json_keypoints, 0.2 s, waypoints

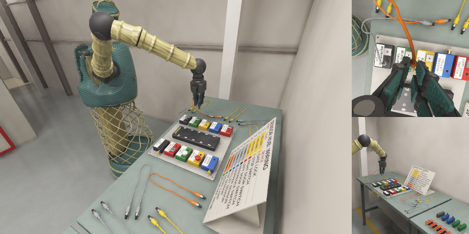R 768 -388 1047, 3 16 -99, 88 -48 -5, 14. Base. Camera 794 -1313 1510, -16 84 -52, 99 16 -5
{"arm": {"points": [763.8, -407.8, 1165.2, 753.1, -380.4, 1047.6, 782.5, -396.5, 1046.0]}, "base": [0.0, 0.0, 0.000]}

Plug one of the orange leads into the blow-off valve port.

{"arm": {"points": [731.5, -437.7, 1138.3, 739.8, -400.2, 1024.1, 755.3, -412.8, 1022.9]}}
